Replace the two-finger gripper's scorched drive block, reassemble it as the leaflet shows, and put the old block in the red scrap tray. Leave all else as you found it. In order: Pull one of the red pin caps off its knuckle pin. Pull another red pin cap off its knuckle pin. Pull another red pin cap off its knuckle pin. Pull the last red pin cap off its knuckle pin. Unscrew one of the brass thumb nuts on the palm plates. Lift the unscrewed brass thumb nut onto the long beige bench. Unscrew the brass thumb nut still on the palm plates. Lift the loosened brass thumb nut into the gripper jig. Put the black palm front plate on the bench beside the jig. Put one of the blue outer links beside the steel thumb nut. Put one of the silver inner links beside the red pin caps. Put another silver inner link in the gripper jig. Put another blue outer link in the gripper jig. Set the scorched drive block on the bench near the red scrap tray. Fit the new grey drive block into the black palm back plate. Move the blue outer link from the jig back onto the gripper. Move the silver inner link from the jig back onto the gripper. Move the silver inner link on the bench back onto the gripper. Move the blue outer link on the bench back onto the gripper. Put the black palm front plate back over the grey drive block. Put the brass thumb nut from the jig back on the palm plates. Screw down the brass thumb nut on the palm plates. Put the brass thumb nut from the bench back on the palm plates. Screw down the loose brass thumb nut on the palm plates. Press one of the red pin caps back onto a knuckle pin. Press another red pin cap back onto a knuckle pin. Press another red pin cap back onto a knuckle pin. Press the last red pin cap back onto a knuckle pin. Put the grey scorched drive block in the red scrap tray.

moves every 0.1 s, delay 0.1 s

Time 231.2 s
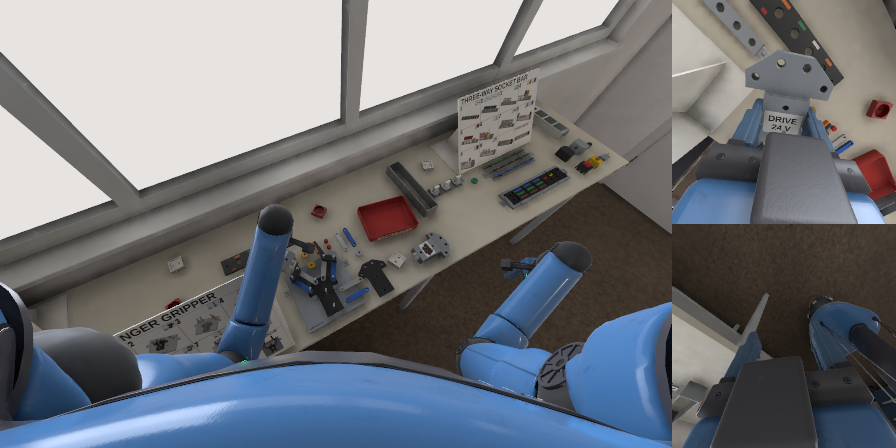C559 R629703315500600499495499400072e572652262 L457689335482598510545500589056e449654255

L545514474495519494500
L543513473495521494500
L539510474495520494500
L534507476495519495500
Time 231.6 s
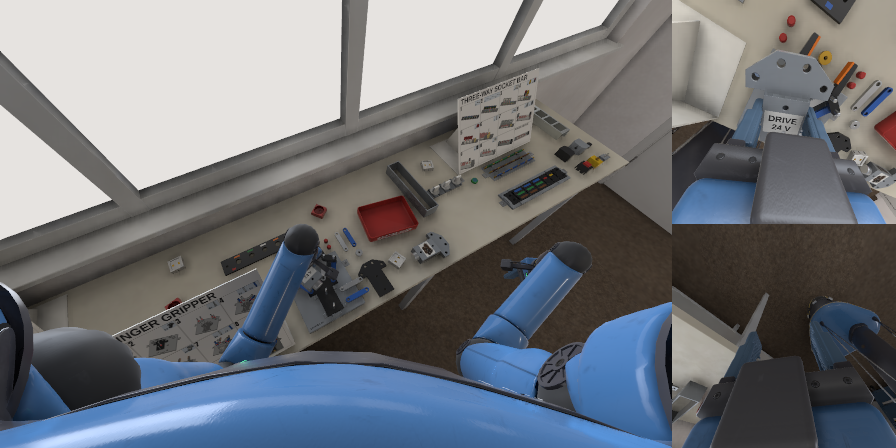C559 R629703315500600499495499400072e572652262 L478696324493600507569500572056e448655250

L529506480495516497500
L523505483496513498500
L517503488497509498500
L511501492498506498500
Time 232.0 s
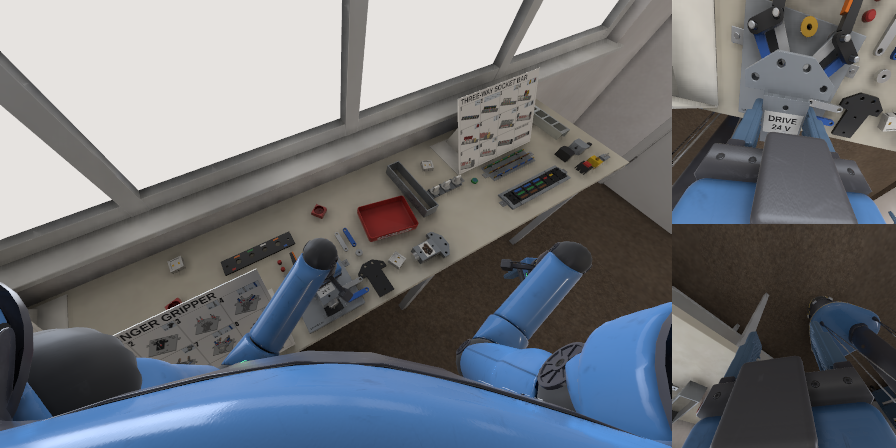C559 R629703315500600499495499400072e572652262 L491700315499600502585500553056e448655249

L506500496
hold
hold
hold
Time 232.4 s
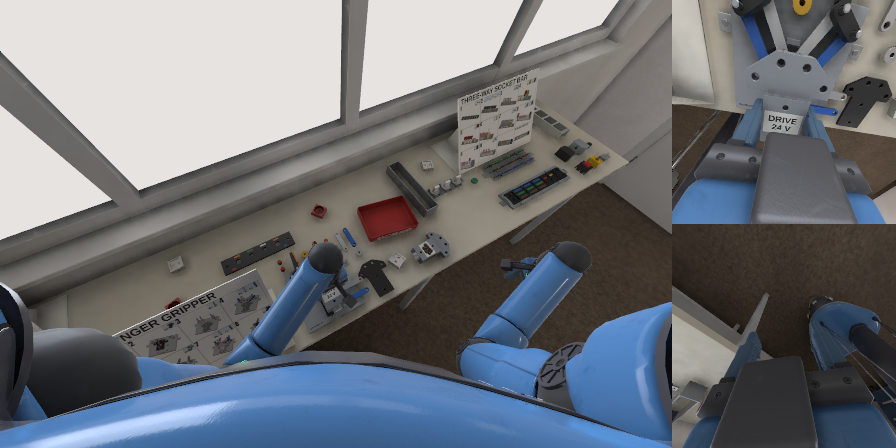C559 R629703315500600499495499400072e572652262 L494700313500600500587500549056e448655249

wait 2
L499500501500501500500
L498501501
L499502501
L500503500
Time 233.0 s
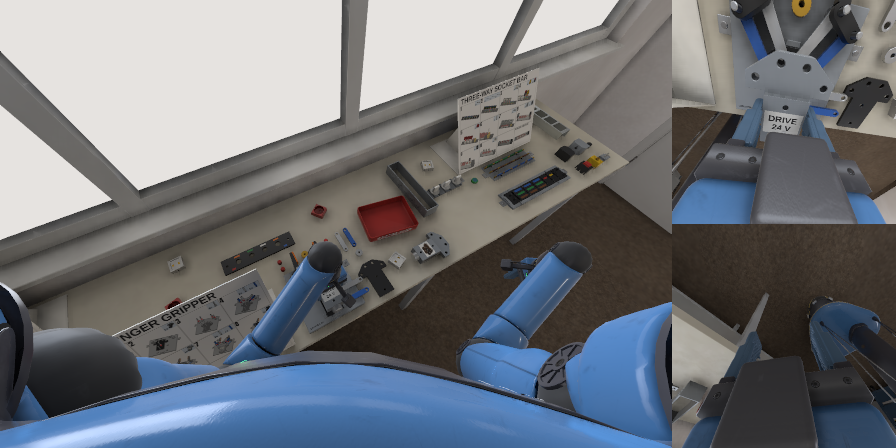C559 R629703315500600499495499400072e572652262 L494701313500600500588500548056e448655249

L500504499
L499504499
L500503499
L500503500
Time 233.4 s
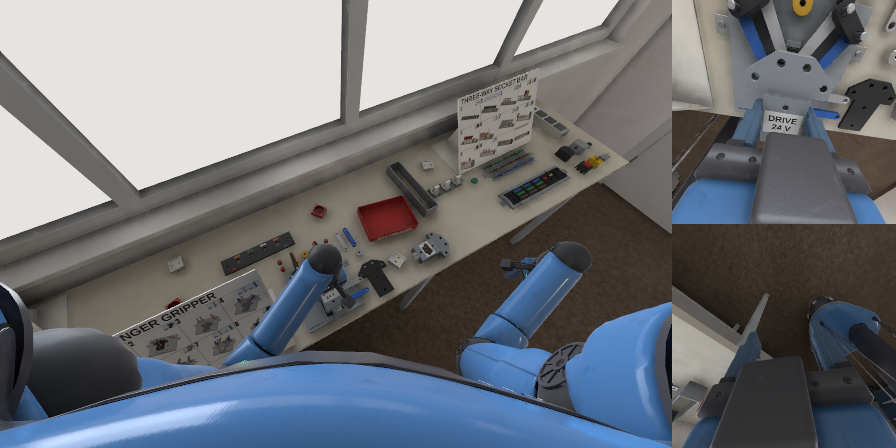C559 R629703315500600499495499400072e572652262 L494703313500600500588500548056e448655248

L500503500
L500503500
L500503500
L499503499
